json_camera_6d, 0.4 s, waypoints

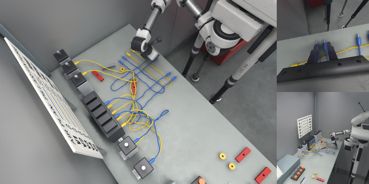R 95 -219 1070, 41 3 91, 65 69 -32, 26. Base. Camera 1846, -3 -39 -92
{"arm": {"position": [0.095, -0.219, 1.070], "rotation": [0.641, -0.720, -0.265, 0.647, 0.693, -0.318], "gripper": 0.026}, "base": [0.000, 0.000, 0.000]}

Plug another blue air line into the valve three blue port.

{"arm": {"position": [0.098, -0.204, 1.095], "rotation": [0.650, -0.711, -0.269, 0.635, 0.702, -0.323], "gripper": 0.022}, "base": [0.000, 0.000, 0.000]}
